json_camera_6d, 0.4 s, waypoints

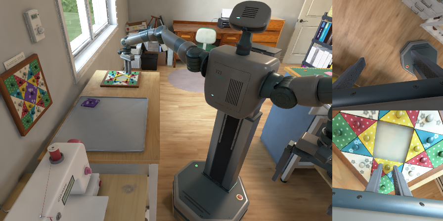R -324 -327 1720, -5 83 56, -76 -39 52, 28. L 373 223 551, -5 83 56, -70 -42 57, 128. Base. Camera 1594, 5 -83 -56
{"right": {"position": [-0.324, -0.327, 1.720], "rotation": [-0.647, 0.404, -0.646, -0.761, -0.395, 0.515], "gripper": 0.028}, "left": {"position": [0.373, 0.223, 0.551], "rotation": [-0.709, 0.369, -0.602, -0.704, -0.424, 0.569], "gripper": 0.128}, "base": [0.000, 0.000, 0.000]}

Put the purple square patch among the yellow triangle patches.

{"right": {"position": [-0.341, -0.328, 1.666], "rotation": [-0.655, 0.401, -0.641, -0.755, -0.397, 0.522], "gripper": 0.028}, "left": {"position": [0.373, 0.223, 0.551], "rotation": [-0.709, 0.369, -0.601, -0.704, -0.426, 0.568], "gripper": 0.128}, "base": [0.000, 0.000, 0.000]}
